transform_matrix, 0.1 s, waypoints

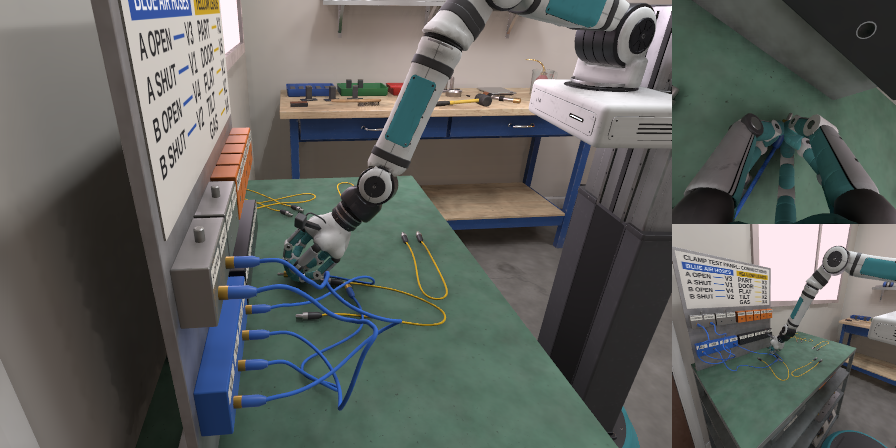R 730 236 31, 67 4 -74, -17 -96 -21, 6, tips 0 -9 144, 8 -3 143, 4 7 143, -4 14 145, -11 -8 145. Base. Camera 638 1001 520, 1 -90 -45, -100 -1 1
matrix: 0.722 -0.175 0.669 0.730 -0.269 -0.962 0.039 0.236 0.637 -0.208 -0.742 0.031; gripper: 0.006; thumb: 0.000 -0.009 0.144; index: 0.008 -0.003 0.143; middle: 0.004 0.007 0.143; ring: -0.004 0.014 0.145; little: -0.011 -0.008 0.145
base: 0.000 0.000 0.000

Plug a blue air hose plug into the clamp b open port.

matrix: 0.722 -0.168 0.671 0.704 -0.263 -0.964 0.042 0.231 0.640 -0.206 -0.740 0.075; gripper: 0.000; thumb: 0.000 0.004 0.135; index: -0.010 0.003 0.129; middle: -0.007 -0.009 0.129; ring: 0.006 -0.009 0.129; little: 0.012 0.005 0.128
